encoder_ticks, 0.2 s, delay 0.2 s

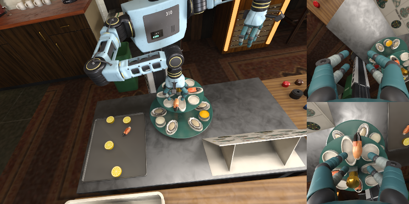R joints 80 37 -81 110 -96 95 14, 423 -94 264, 0 0 -100, -51 -86 0, 45, tips 19 -31 131, 19 30 131, -19 30 131, -19 -30 131. L joints 105 71 -84 115 -76 106 -17, 403 294 402, 0 0 -100, 44 -90 0, 41, tips 18 29 131, 19 -28 132, -19 -28 131, -19 29 131. Torso joints 809. Base. Camera 864 -310 824, -63 14 -77, 39 91 -15
2961,2465,1121,3303,952,3130,2202,45,19,-31,131,19,30,131,-19,30,131,-19,-30,131,3245,2856,1098,3361,1184,3259,1854,41,18,29,131,19,-28,132,-19,-28,131,-19,29,131,809,0,0,2048

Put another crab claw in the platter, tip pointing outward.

2947,2465,1109,3299,935,3115,2198,45,19,-31,131,19,31,131,-19,31,131,-19,-31,131,3245,2855,1098,3361,1184,3259,1854,41,18,29,131,19,-28,132,-19,-28,131,-19,28,131,809,0,0,2048
